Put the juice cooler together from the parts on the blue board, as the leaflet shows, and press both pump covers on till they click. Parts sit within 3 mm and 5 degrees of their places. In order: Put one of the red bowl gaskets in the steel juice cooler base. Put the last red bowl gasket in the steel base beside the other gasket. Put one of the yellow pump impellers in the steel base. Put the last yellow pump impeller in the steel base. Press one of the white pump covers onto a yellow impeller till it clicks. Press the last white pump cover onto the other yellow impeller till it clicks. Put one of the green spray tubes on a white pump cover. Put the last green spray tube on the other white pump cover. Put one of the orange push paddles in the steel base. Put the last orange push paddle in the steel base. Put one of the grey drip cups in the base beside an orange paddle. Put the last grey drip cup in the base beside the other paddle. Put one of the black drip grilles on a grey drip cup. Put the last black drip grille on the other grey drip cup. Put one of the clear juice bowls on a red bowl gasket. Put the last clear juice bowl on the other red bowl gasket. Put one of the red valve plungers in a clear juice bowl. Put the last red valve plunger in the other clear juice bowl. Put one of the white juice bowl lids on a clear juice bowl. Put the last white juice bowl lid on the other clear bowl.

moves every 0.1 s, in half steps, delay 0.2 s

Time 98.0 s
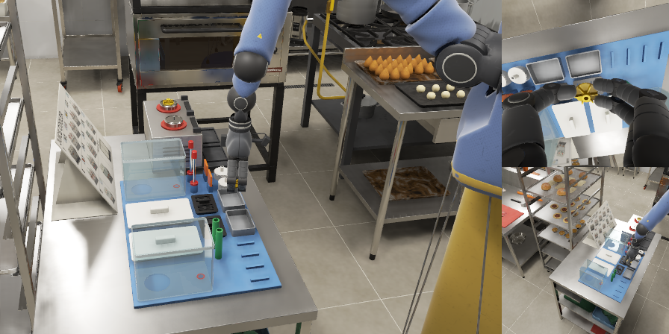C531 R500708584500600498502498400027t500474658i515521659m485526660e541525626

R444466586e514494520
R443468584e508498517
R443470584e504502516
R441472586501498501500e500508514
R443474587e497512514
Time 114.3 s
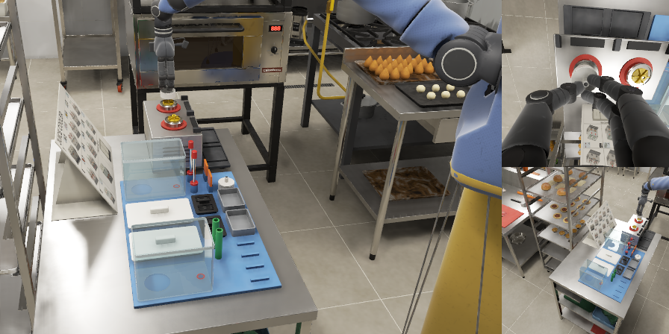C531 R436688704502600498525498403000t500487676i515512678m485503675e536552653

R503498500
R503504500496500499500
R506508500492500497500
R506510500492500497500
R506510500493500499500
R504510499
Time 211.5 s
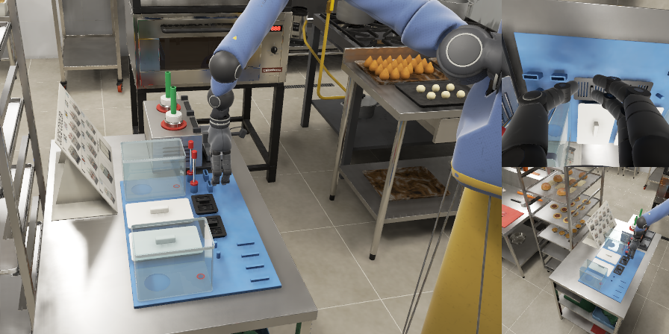C531 R484724607500600500525500403023t500477676i515522678m485522678e540571672

R492528491
R501520499
R504506501
hold
hold
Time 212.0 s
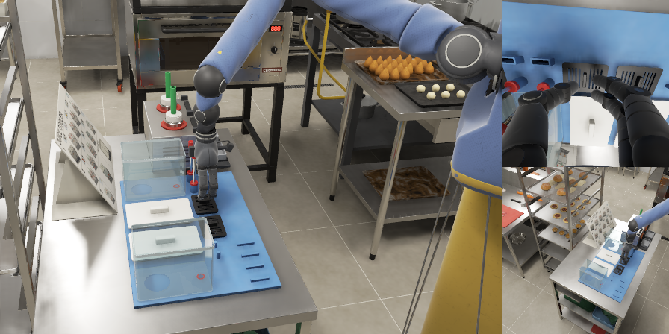C531 R479731603500600500526500403023t500477676i515522678m485522678e536577669

hold
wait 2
R503496503
hold
R503496503
hold
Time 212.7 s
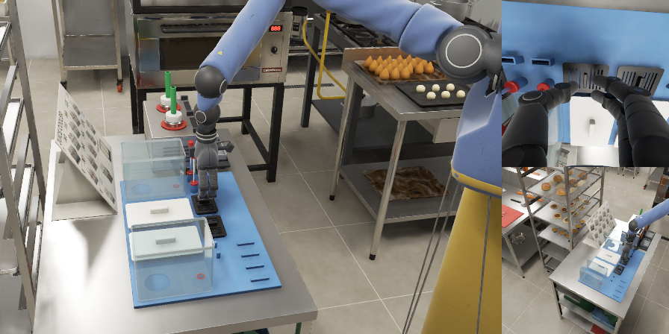C531 R479731603499600500526501403023t500477676i515522678m485522678e536577669

hold
R503512500
R501526501501502501500t500503499i500498499m500497499
R501530501t500501500i500498500m500499500
R503524500t500503499i500498499m500497499
R503512500t500507498i500495499m500494499
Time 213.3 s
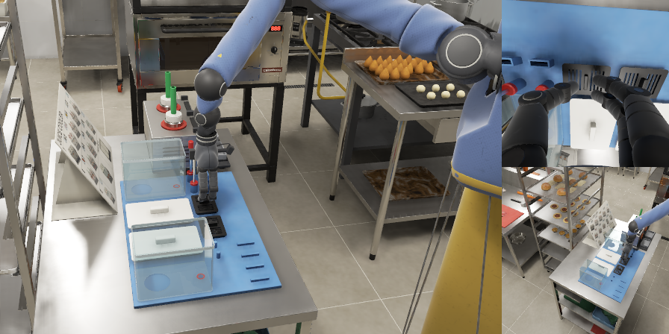C531 R479735604499600501525501403021t500478676i515521677m485520678e535580668

Rt500499500i500501500m500501500
Rt500497501i500501501m500502501
Rt500500502i500499501m500498501
Ri500497501
Rt500504500i500496500m500495500
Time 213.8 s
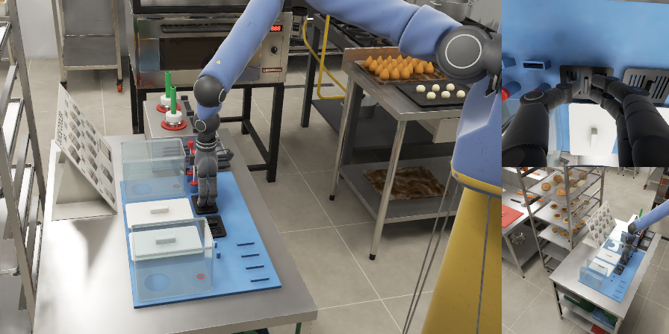C531 R479738604499600501525501403019t500479676i515520678m485519678e534581668

Rt500505500i500495500m500495500
Rt500505500i500495500m500495500
Rt500505500i500495500m500495500
Rt500500499i500495500m500499500
Rt500502499i500499499m500498499
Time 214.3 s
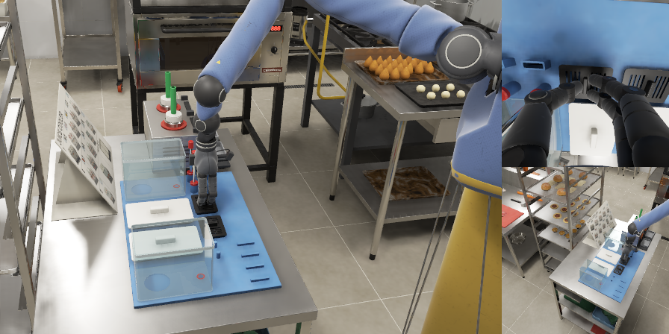C531 R479738604499600501525501403006t500485677i515514678m485513679e534581668

Rt500507497i500496498m500494497
Rt500512495i500494497m500491496
Rt500513495i500492497
Rm500491497
hold
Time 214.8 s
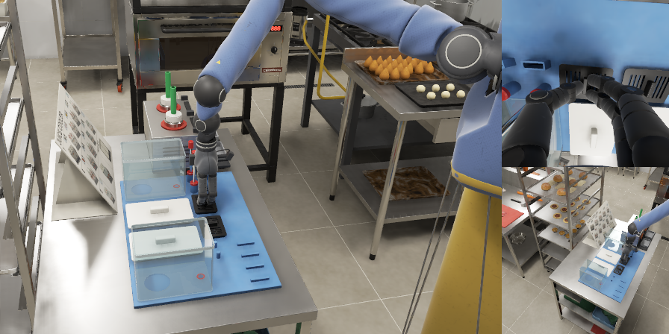C531 R479738604499600501525501403003t500486676i515512678m485511678e534581668

hold
R503478500
R506458503
R518448510
R535448519
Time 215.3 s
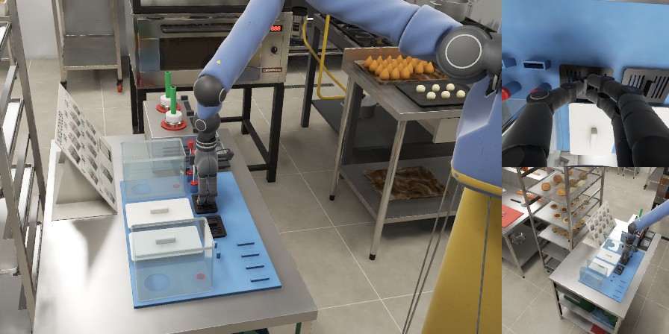C531 R479735604499600501525501403003t500487676i515512678m485512678e536578669

R549446539
R559446557e548432531
R556452574499500499500
R547458585
R535464595
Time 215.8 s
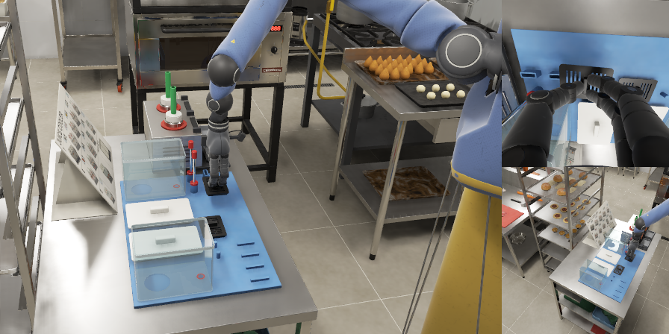C531 R490722613498600501525502403003t500487676i515512678m485512678e548560675

R522470599
R509476603
R501480606
R495484603
R489486603
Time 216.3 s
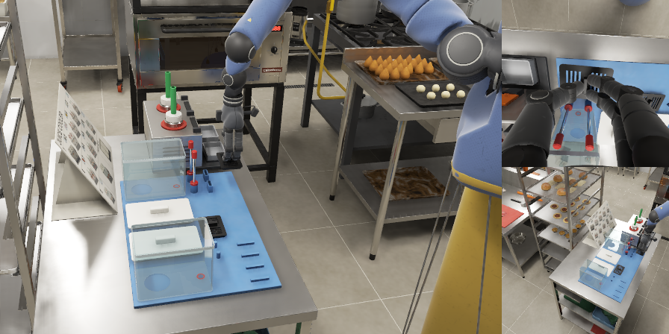C531 R496714640499600501525501403003t500487676i515512678m485512678e562545681

R485490602
R481492600e507510513
R477494602e503514511
R474496602
R471500599
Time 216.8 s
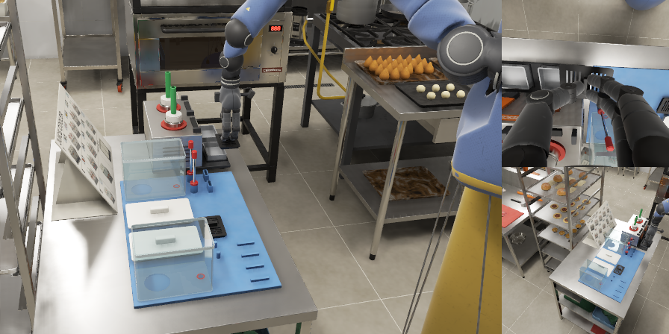C531 R492712668499600500525500403003t500487676i515512678m485512678e568543684

R468504596
R464508595
R460512593
R456518589
R456524583
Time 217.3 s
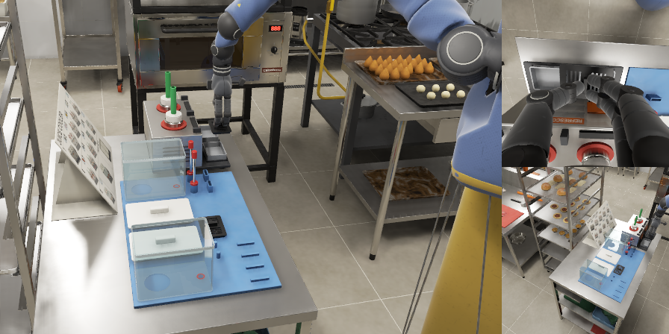C531 R484714695500600500525500403003t500487676i515512678m485512678e564548685

R461530566
R471536545
R486536523
R499530504
R503514497
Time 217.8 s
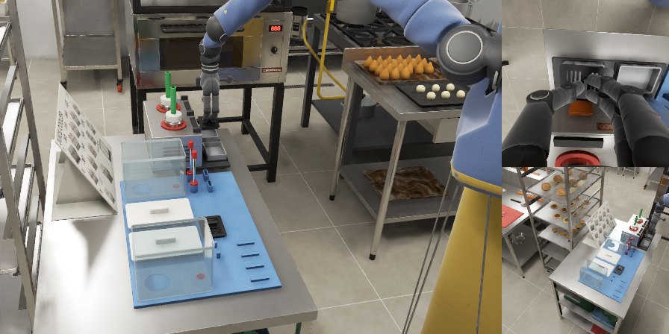C531 R474723714500600500525500403003t500487676i515512678m485512678e557561685

R503502497
hold
hold
hold
hold
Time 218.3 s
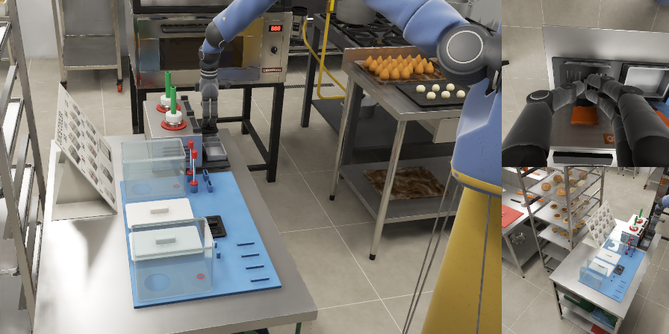C531 R474726714499600501525501403003t500487676i515512678m485512678e556562685

R501498496
hold
R501496496
Rt500510496i500491496m500490496
hold
hold
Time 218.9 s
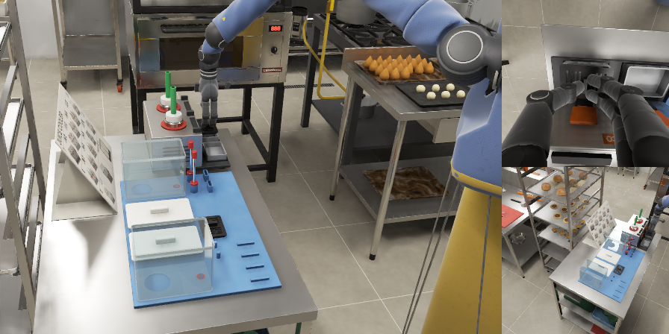C531 R473726713499600501525501403003t500487676i515512678m485512678e556562685

R501500499500496500500
R503502497501494501500
R503504497501496501500
R503502497
R501502499
